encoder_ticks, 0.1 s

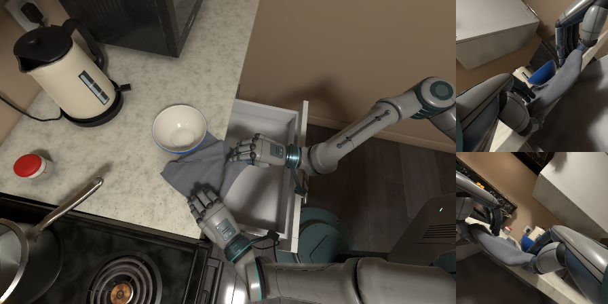R joints 95 6 78 89 -17 48 -87, 588 266 939, 58 51 -64, 48 42 77, 0, tips 18 47 121, 21 61 122, 4 51 124, -13 50 120, -28 52 107. L joints 149 8 -36 123 -66 81 4, 558 393 913, 70 -3 -71, -71 4 -70, 40, tips 15 -20 122, 21 -75 123, 4 -75 123, -12 -76 120, -27 -77 107. Torso joints 673. Camera 461 439 1480, 27 -29 -92, -66 -75 5
3131,2116,2932,3058,1860,2593,1053,0,18,47,121,21,61,122,4,51,124,-13,50,120,-28,52,107,3746,2143,1638,3449,1302,2967,2091,40,15,-20,122,21,-75,123,4,-75,123,-12,-76,120,-27,-77,107,673

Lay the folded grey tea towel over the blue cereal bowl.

3130,2116,2932,3058,1860,2592,1053,0,17,63,113,21,55,121,5,42,121,-13,50,120,-28,52,107,3756,2143,1623,3446,1286,2962,2107,40,15,-20,122,21,-75,123,4,-75,123,-12,-75,119,-27,-77,107,673
